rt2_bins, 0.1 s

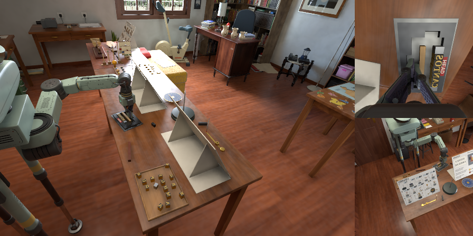R 622 299 28, 1 0 -100, -97 -24 -1, 0. Base. Camera 457 -680 746, 37 71 -60, 90 -42 6

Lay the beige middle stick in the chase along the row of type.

0 127 128 127 128 128 128 255 128 128 128
